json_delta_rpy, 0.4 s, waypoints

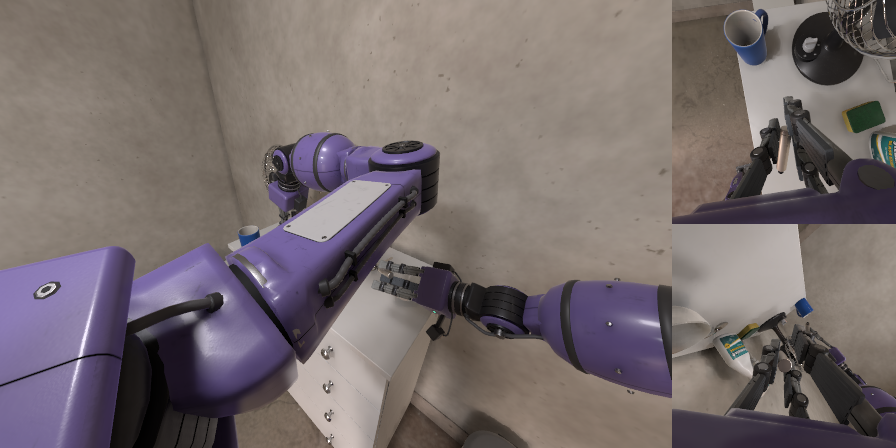R 506 256 152, 5 95 -30, -65 26 71, 13. L 481 621 181, 10 34 -94, 99 3 11, 13. Camera 102 61 546, 65 58 -49, 67 -74 0

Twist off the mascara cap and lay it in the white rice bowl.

{"right": {"position": {"x": 26.3, "y": -12.2, "z": -6.7}, "rotation": {"roll": 1.8, "pitch": 35.1, "yaw": -14.5}, "grip": 0.05}, "left": {"position": {"x": -21.1, "y": 90.4, "z": 6.0}, "rotation": {"roll": 20.5, "pitch": -3.6, "yaw": -3.0}, "grip": 0.05}}
